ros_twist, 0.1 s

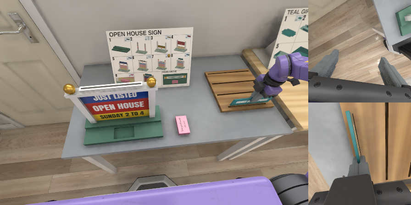R 460 -524 833, 0 1 -100, 100 1 0, 5. L 476 529 1102, 0 0 -100, -60 -80 0, 94. Base. Head -6 56. Camera 121 -8 1382, 56 -6 -83, -10 -99 0

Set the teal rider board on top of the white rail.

right_twist: {linear: {x: 0.009, y: -0.001, z: 0.043}, angular: {x: 0.00, y: 0.00, z: 0.00}}
right_gripper: {position: 0.000}
left_twist: {linear: {x: 0.000, y: 0.000, z: 0.000}, angular: {x: 0.00, y: 0.00, z: 0.00}}
left_gripper: {position: 0.094}
cmd_vel: {linear: {x: 0.000, y: 0.000}, angular: {z: 0.00}}
head: {pan: 0.00, tilt: 0.00}
